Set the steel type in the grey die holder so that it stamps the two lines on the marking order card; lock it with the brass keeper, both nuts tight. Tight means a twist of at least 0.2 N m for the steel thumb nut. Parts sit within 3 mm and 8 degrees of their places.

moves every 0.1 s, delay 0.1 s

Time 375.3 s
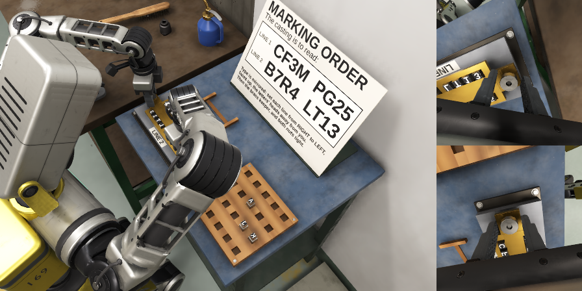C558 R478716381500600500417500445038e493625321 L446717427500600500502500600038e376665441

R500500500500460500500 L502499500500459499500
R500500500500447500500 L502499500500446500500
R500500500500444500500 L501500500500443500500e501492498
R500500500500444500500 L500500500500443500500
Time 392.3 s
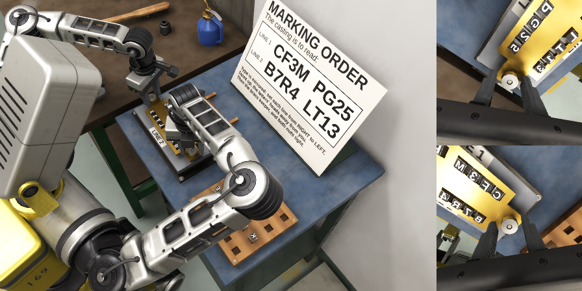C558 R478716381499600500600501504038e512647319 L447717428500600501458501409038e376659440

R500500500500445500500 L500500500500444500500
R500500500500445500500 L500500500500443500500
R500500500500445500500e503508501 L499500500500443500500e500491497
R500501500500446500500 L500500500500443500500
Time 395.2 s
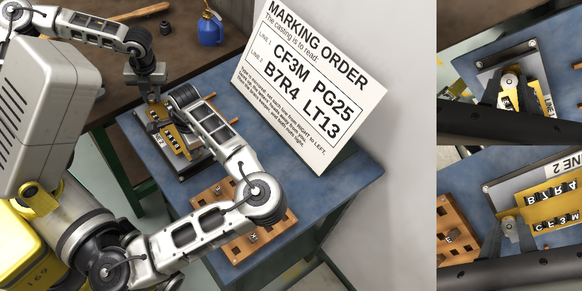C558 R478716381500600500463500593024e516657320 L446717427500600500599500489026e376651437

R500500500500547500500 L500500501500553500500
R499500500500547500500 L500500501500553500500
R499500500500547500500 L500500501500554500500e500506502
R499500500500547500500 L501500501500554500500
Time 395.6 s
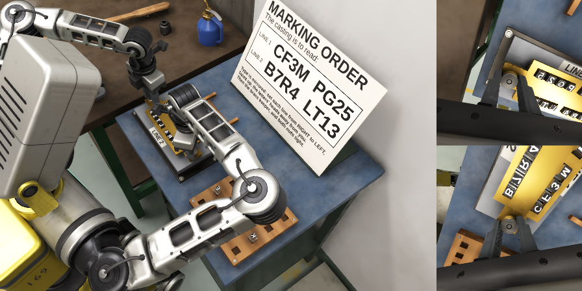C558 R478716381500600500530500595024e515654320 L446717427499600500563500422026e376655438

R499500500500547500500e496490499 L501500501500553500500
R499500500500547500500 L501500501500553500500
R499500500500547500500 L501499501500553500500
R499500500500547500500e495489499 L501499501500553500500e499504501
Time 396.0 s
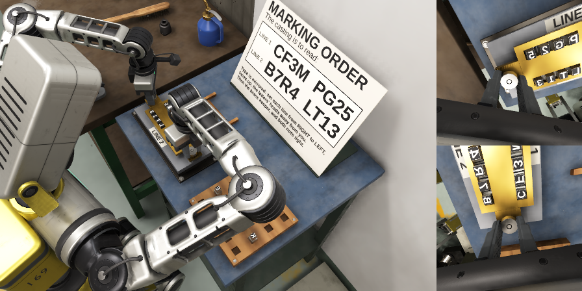C558 R478716381500600500584500554024e514650319 L446717427499600500490500401026e376658439

R499500501500547500500 L501499501500553499500
R499500501500547500500 L501499501500554499500
R499500501500547500500 L501499501500554499500
R499500501500547500500e494488499 L501499500500553500500e500503501
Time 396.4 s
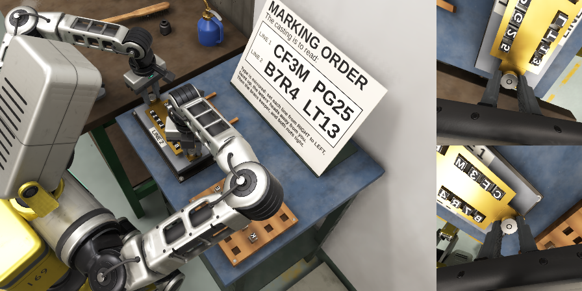C558 R478716381500600500600500497024e512646319 L447717428500600501430500429026e376660440

R500500500500547500500 L501499500500553500500
R500500501500547500500 L501499500500554500500
R500500501500547500500 L501499500500553500500
R500500501500547500500e491486500 L501499500500553500500e500503501
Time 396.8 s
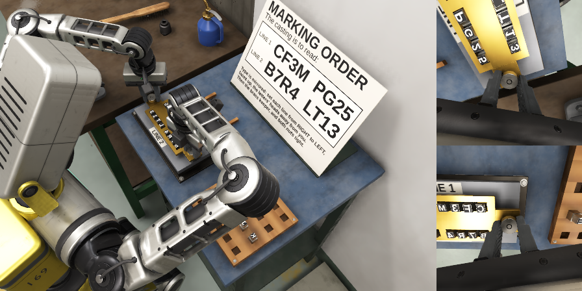C558 R478716381500600500575500434024e509642319 L447717427500600501400500499026e376663441

R500499501500547500500 L501499500500553500500
R500499501500542500500 L501499500500547500500
R500499501500534500500 L501499500500536500500
R500499501500529500500 L501499500500529500500
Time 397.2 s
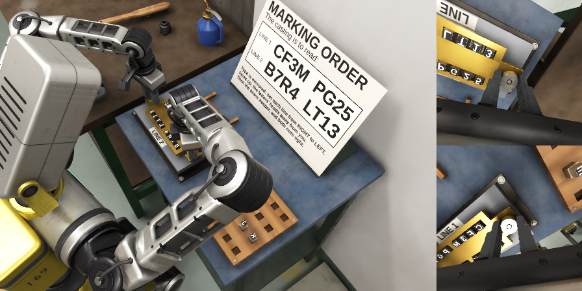C558 R478716381500600500517500401024e506637319 L447717427501600500428500569026e376665441

R500499501501527500500 L501499500500527500500
R500499501501520500500 L501499500500520500500
R500499500500510500500 L500499500
R500499500500504500500
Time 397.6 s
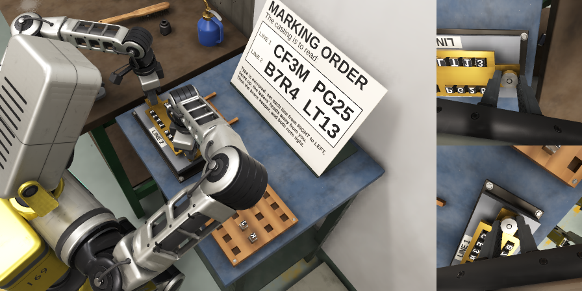C558 R478716381500600501475500403024e504634319 L447717427500600500465500594026e376666441

R500500500500500500500 L500500500
hold
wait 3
L500500500500508500500
L500500500500516500500
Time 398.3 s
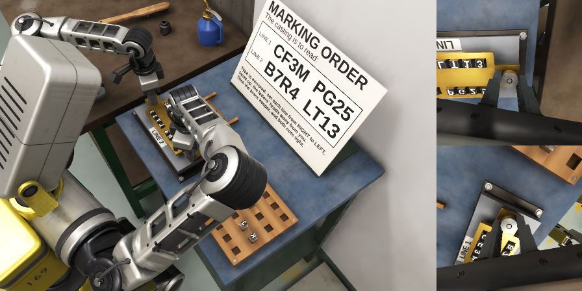C558 R478716381500600500473500404024e503634319 L447717427500600500466500594025e376666441

L500500500500520500500
L500500500500519500500
L500500500500512500500
L500500500500505500500
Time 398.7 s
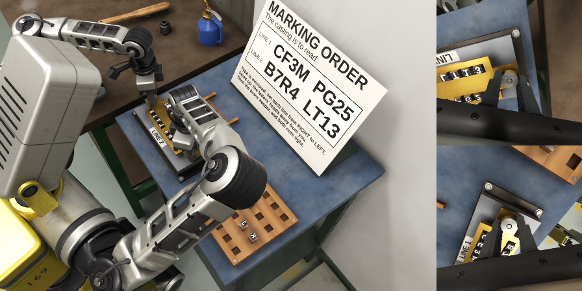C558 R478716381500600500473500404024e503634319 L447717427500600500487500599024e376667441

hold
hold
L500500500500508500500
L499500500500514500500
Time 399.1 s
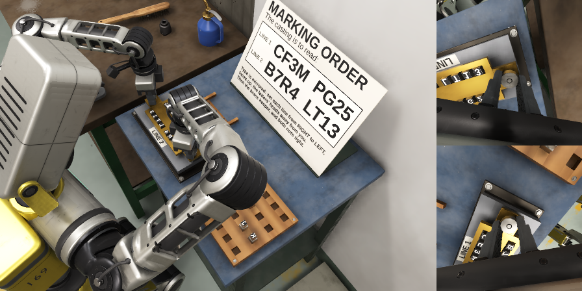C558 R478716381500600501474500404024e503634319 L447717427500600500494500600024e376667442

L499500501500511500500
hold
hold
R500500500500503500500
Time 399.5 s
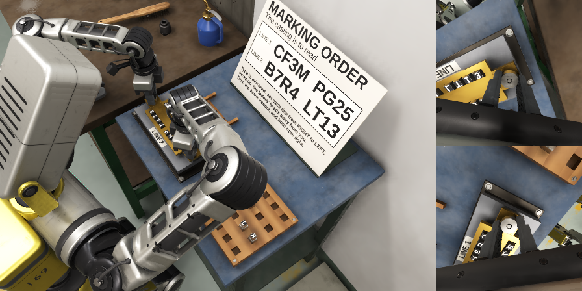C558 R478716381500600501474500404024e503634319 L447717427501600500506500600024e376668442

R500500500500506500500
hold
hold
hold
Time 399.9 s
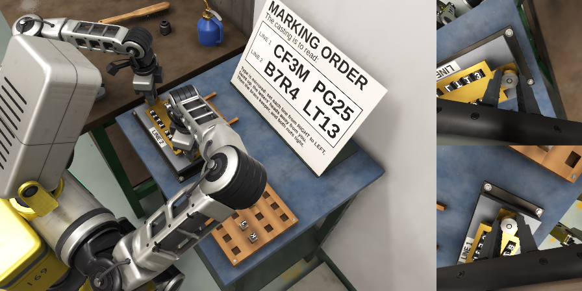C558 R478716381500600501471500404024e503634319 L447717427501600500507500600024e376668442

R500500500500502500515 L500500501500501500514
R500500500500502500514
hold
hold
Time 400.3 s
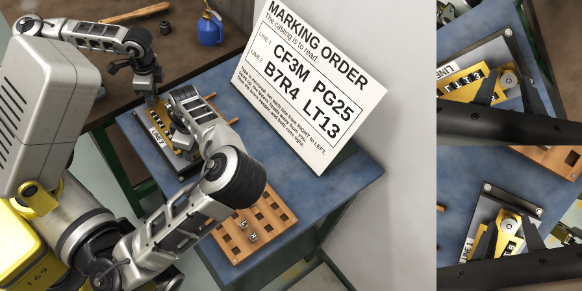C558 R478717381500600501469500405038e503634319 L447717427501600500508500600038e376668442

R500491499500498500500 L499492500500497500500
R500475499500493500500 L499479500500493500500
R505465491500488500500 L497468501501489500500
R513465477500485500500 L492466502500486500500
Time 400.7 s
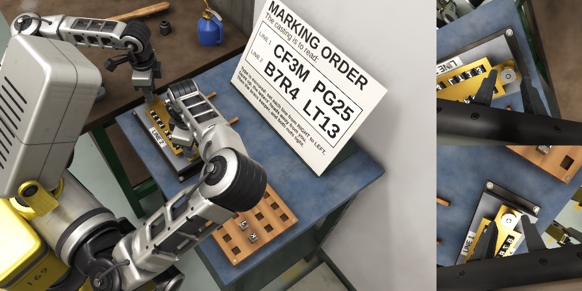C558 R478710380500600501475501403038e503632317 L447711428501600500501500600038e376666441

R520474464500485500532 L486470505500483500532e487483497
R525487456500488500500 L481477507500483500500e482488498
R527497452499490500500 L477484508500483501500e479493499
R528500452499490500500 L475488509500483501500
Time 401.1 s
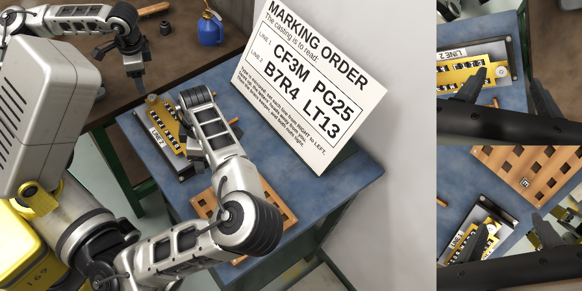C558 R486701367500600501493501400070e508633299 L441701429501600500480500598070e371660440

R527499452500490500500 L474490510500483500500
R527499452500490500500e511536446 L474490510500483500500
R528499451499491499500 L474491510500483500500
R528500451499491499500 L474491510500484500500
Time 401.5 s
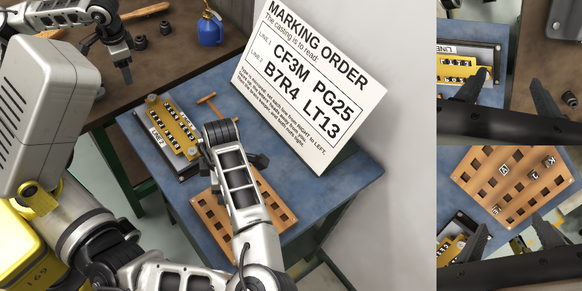C558 R499700345499600501510501400070e513644276 L429695434501600500453500588070e361659440

R527499452499490500500 L475491509500485500500
R528498452499490500500 L479492507500487501500
R529498452499491500500 L487495505500491501500
R529499451499491499500 L494498502
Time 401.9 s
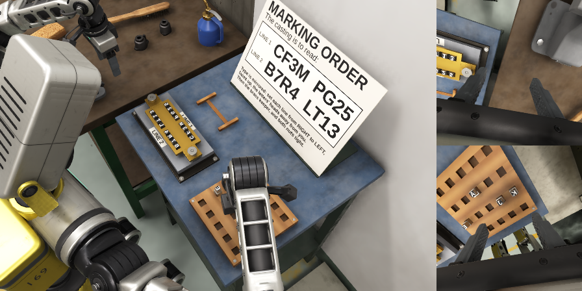C558 R511699324499600501524501403070e513662256 L420692437500600501436500577070e351660438

R524499459499492499500
R513500478 L500500500
hold
R501500500
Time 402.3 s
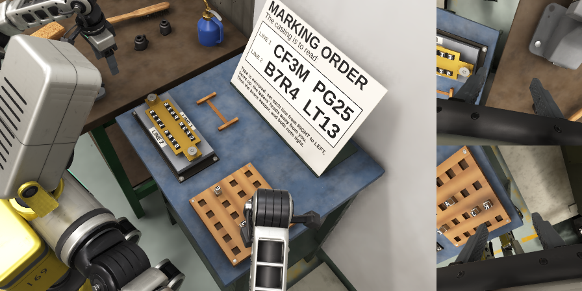C558 R519699311499600501532501405070e509677247 L419691438500600501435500576070e350660438

hold
hold
hold
hold
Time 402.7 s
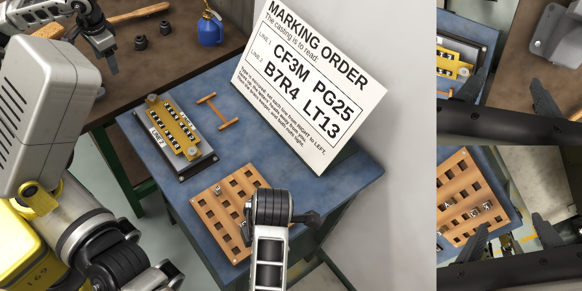C558 R519699311500600500532500405070e509677247 L419692438500600501435500576070e350660438

hold
hold
hold
hold
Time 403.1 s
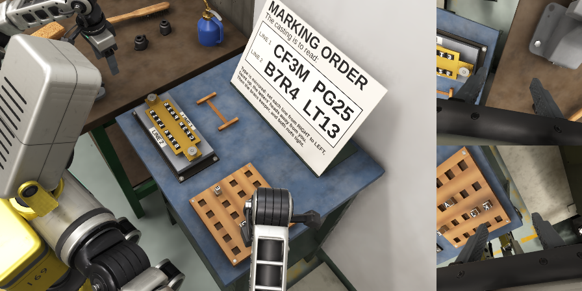C558 R519699311500600500532500405070e509676247 L419692438500600501435500576070e350660438

done
